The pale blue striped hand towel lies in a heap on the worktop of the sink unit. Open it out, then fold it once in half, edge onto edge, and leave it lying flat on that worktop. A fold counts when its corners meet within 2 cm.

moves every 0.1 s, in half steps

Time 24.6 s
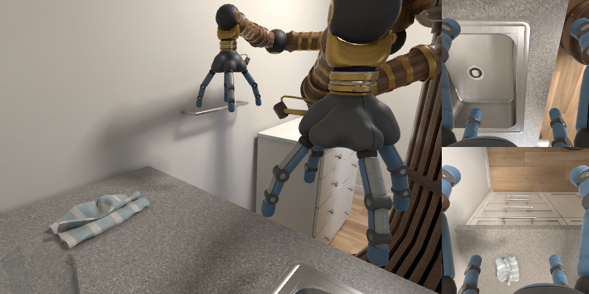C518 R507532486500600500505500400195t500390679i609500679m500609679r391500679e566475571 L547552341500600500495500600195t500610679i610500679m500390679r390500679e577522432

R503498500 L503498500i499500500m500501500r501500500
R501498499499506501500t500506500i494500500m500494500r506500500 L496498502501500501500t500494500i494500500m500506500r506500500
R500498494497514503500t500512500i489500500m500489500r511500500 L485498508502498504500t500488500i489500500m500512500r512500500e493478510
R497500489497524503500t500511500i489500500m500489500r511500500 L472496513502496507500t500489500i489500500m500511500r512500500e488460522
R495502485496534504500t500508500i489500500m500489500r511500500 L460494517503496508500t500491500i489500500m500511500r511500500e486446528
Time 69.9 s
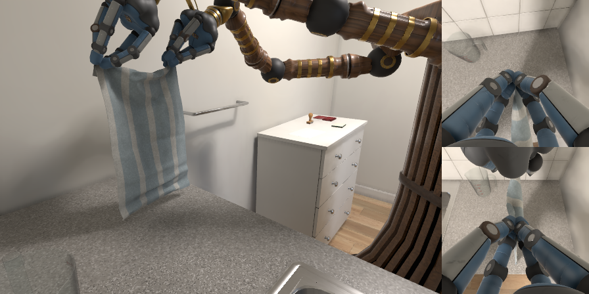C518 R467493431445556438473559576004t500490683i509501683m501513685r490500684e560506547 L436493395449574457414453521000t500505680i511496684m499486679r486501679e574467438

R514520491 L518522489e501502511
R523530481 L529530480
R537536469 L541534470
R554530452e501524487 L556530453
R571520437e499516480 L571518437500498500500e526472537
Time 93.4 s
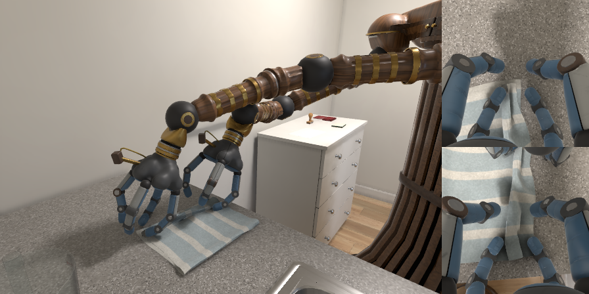C518 R487589411455578457491544590068t500456679i544500679m500544679r456500679e569545532 L448589383459587471409464522052t500536679i536500679m500464679r464500679e571505445

R503496497t500497500i504500500m500504500r496500500
Rt500497500i504500500r496500500
R503498500t500495500i505500500m500505500r495500500
Rt500497500i503500500
Rt500495500i505500500m500505500r495500500
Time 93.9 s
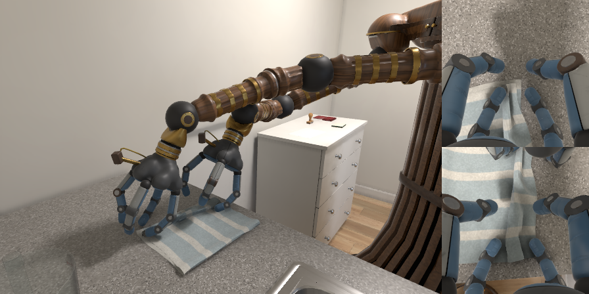C518 R487589411455579457491544589079t500450679i550500679m500549679r451500679e568544532 L448589383459587471409464522052t500536679i536500679m500464679r464500679e571505445

R503498500m500505500
Rm500505500
Rr497500500
Rm500504501
hold
Rr497499501
hold
Rm499503501 L503490500
L503472500
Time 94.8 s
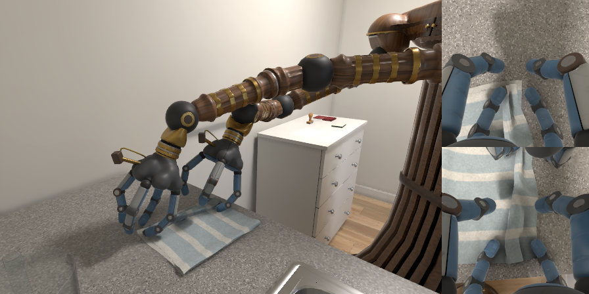C518 R487588410455579457491544590086t500447679i553500679m501553679r447499679e568544532 L448589383459587471409464522052t500536679i536500679m500464679r464500679e571505445

L506448497e495478493
Rr498501501 L512424490e497460497
L522410479e500446500
Rm499504501 L539414466e506442508
Rm499503501 L557432458e509446514
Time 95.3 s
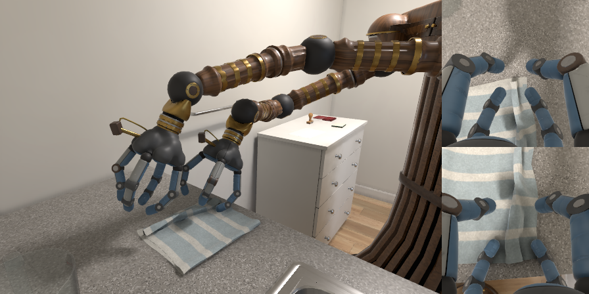C518 R487588411455579457491544590086t500447679i553500679m501553679r447500679e568544532 L453570379459586471409464522052t500536679i536500679m500464679r464500679e573490449

Rr498501500 L566444452e512448514
L574454446e510454509
L578468444e510460507
L577476445e507466501
L567484453e506472497
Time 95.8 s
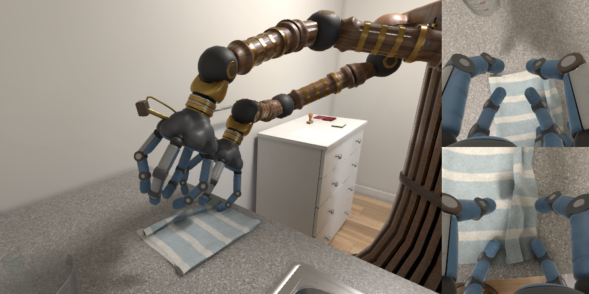C518 R487588411455579457491544590086t500447679i553500679m500553679r447500679e568543532 L472559365458586472410463522052t500536679i536500679m500464679r464500679e577475454

L556490462e503482494
Rm498502500 L543494471e500490492
L529496480e498498493
Le495504493
L506498497
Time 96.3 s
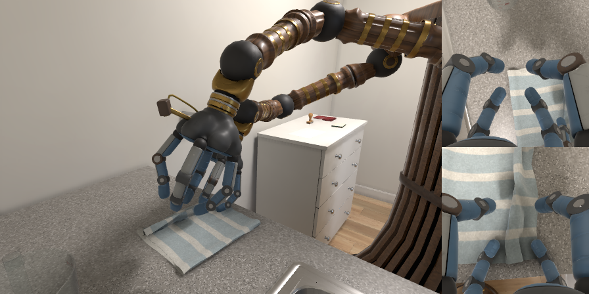C518 R487588410455579457491544590086t500447679i553500679m500553679r447500679e568544532 L482558358459586471409464522052t500536679i536500679m500464679r464500679e579469453

Rm498502501 L503498500
Rr499501500
R503500500t500497500i503500500m498505501r496501500
R503498497m498506501r495501500
R503496494t500497500i503500500m498507500r494501500
R503496494t500497500i503500500m498509500r493501500
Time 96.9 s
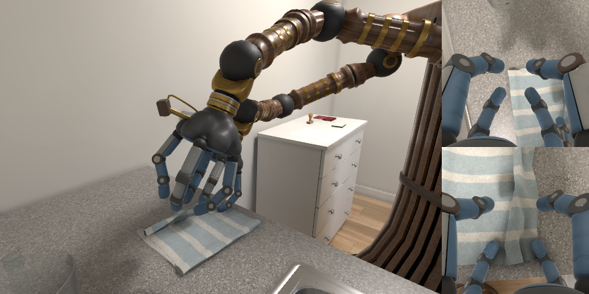C518 R487588410455579457491543590093t500444679i556500679m500556679r443501679e568543531 L482558358459587471409464522052t500536679i536500679m500464679r464500679e578469453

R503498494t500497500i503500500m498509500r493501500
R504498496t500496500i505500500m498510500r491500500
R504498496t500496500
R503498494t500495500i505500500m498511501r490499501
R503498494
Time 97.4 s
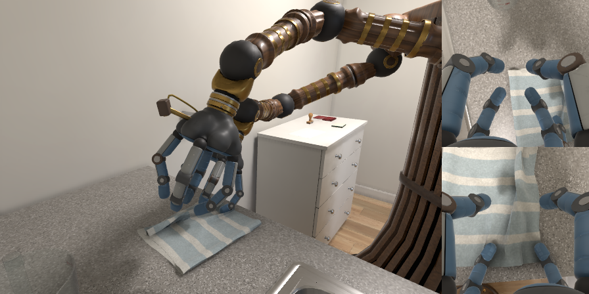C518 R487587408455579457491543590107t500438679i562500679m499564679r436500678e568543530 L482558358459587471409464522052t500536679i536500679m500464679r464500679e579469453

R504498496t500495500i505500500m499511501r490500501
R503500497m499510500
R501500499
Rr494500500
Rm499506500
Rm499505500
Rm499504500r496500500
Rr497500501
Rm499503501
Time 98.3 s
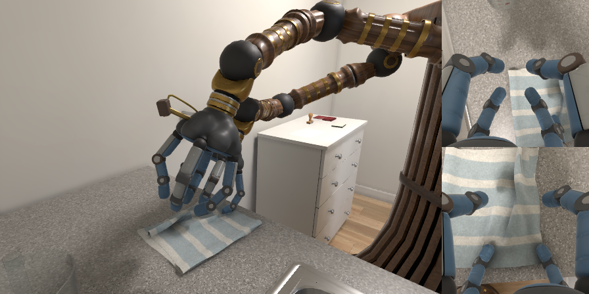C518 R487587407455579457491543590116t500434679i566500679m500569678r431500679e568542529 L482558358459587471409464522052t500536679i536500679m500464679r464500679e578469453

Rr498500501 Le498490487
Rm499502501r498500500 Le500468476
Rm499502501r499501500 Le500466473
Rm499502501 Le499470472
Rm499501501r499501500 Le500470470
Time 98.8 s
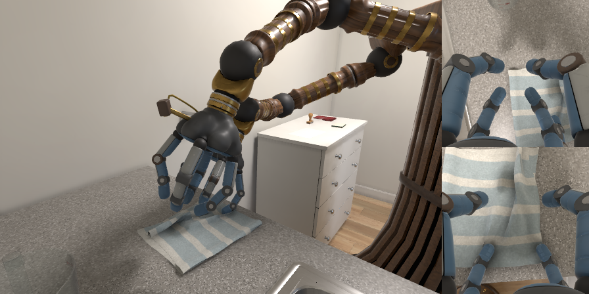C518 R487587407455579458491543590115t500434679i566500679m500568679r432500679e568542529 L482558358459587471409464522052t500536679i536500679m500464679r464500679e580460449

R501500501r500501500 L497500506e499478472
R501492501m499501500 L484510518e494502483
R501480501m499501500 L465520533e486534498
R502466504m499500500r501500500 L447534549e478566510
R506454511m501498500 L435542560e475580510
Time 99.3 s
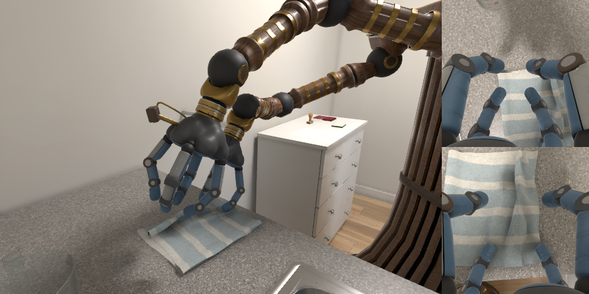C518 R487583408455579457491544590115t500434679i566500679m499569679r432501679e567541530 L474563364459587471409465522052t500536679i536500679m500464679r464500679e578462447

R518444522r502500500e492478520 L431550564499502501500e473588506
R531438534m501498499e497490533 L435550560e476590500
R549440550e513530536 L447546549e480580492
R561448564e527560536 L459538539e482566487
R560458562e530560530 L472526528
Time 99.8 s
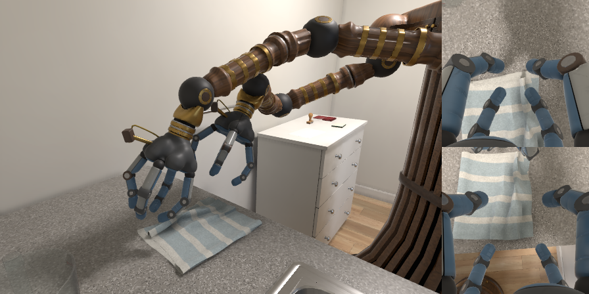C518 R497568419455578457491544589113t500434679i566500679m500566679r434500679e569545540 L457576378460587471409465522052t500536679i536500679m500464679r464500679e573482448

R554466554e528550523 L480518519
R546474545e521532519 L486516512
R537482536e511514521 L490512508500502500500
R527488527 L496508504
R519490518 L497504503e494512483
